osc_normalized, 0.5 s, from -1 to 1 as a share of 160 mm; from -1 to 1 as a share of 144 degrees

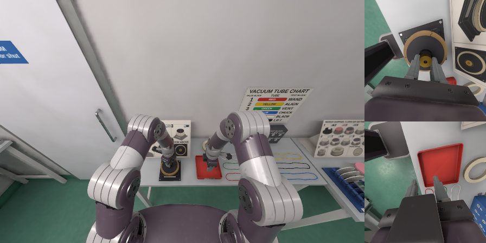R 380 -159 1009, 0 0 -100, 100 1 0, 42. L 421 85 962, 0 0 -100, 90 -43 0, 29. Base. Camera 26 -1 1713, 73 1 -69, 1 -100 0

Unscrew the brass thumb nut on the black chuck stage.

[0.000, 0.000, 0.000, 0.000, 0.000, 0.000, 0.10, 0.002, 0.004, 0.001, 0.000, -0.001, 0.418, 0.98, 0.000, 0.000, 0.000]
